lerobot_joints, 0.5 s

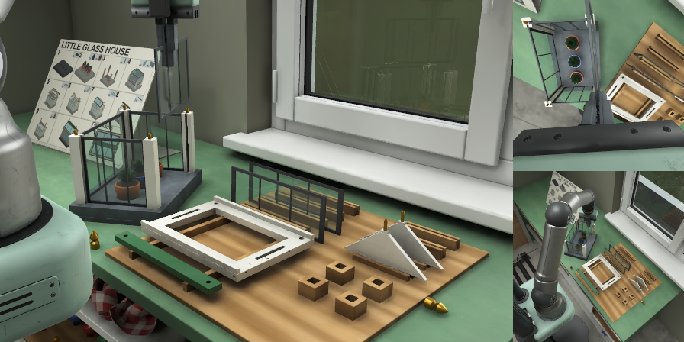R joints -24 29 10 94 -6 57 0, 496 283 1068, 0 0 -100, 60 -80 0, 2. Torso joints 588. Camera -117 -582 1209, 66 68 -32, 72 -69 0
{"j1.pos": -24.1, "j2.pos": 28.7, "j3.pos": 10.5, "j4.pos": 94.4, "j5.pos": -6.0, "j6.pos": 57.4, "j7.pos": -0.3, "grip.pos": 2, "t1.pos": 587.7}

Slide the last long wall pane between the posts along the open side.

{"j1.pos": -25.8, "j2.pos": 29.3, "j3.pos": 10.0, "j4.pos": 95.6, "j5.pos": -6.0, "j6.pos": 55.5, "j7.pos": 3.7, "grip.pos": 0, "t1.pos": 587.7}
